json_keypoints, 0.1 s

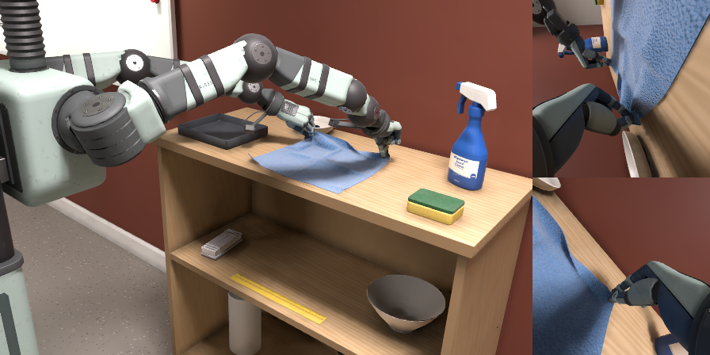R 727 -386 909, 31 0 -95, 95 0 31, 0, tips 12 32 106, 14 43 105, 5 37 54, -8 35 48. L 711 -162 909, 69 -2 -72, -10 99 -12, 0, tips 13 -32 103, 14 -44 104, 6 -37 53, -8 -36 47. Camera -395 -964 1361, 70 60 -39, 65 -76 1
{"right": {"points": [689.3, -386.4, 1023.1, 717.1, -386.2, 905.9, 736.1, -386.1, 912.2], "thumb": [12.1, 31.9, 106.3], "index": [14.0, 43.1, 105.4], "middle": [5.5, 37.4, 54.4], "ring": [-8.2, 35.4, 48.3]}, "left": {"points": [627.7, -159.4, 995.4, 709.9, -151.8, 907.7, 712.0, -171.6, 910.2], "thumb": [13.4, -32.3, 103.1], "index": [14.1, -44.0, 103.8], "middle": [5.8, -37.3, 52.5], "ring": [-8.3, -35.8, 47.0]}}

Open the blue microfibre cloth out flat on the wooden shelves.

{"right": {"points": [688.2, -388.4, 1021.8, 715.8, -388.1, 904.5, 735.2, -388.1, 910.9], "thumb": [13.3, 44.6, 102.7], "index": [15.4, 34.4, 102.3], "middle": [5.5, 36.9, 54.9], "ring": [-8.2, 35.2, 48.5]}, "left": {"points": [625.8, -161.0, 993.6, 708.0, -153.4, 906.0, 710.1, -173.2, 908.4], "thumb": [13.6, -39.3, 100.8], "index": [15.0, -37.8, 101.3], "ring": [-8.3, -35.8, 47.6]}}
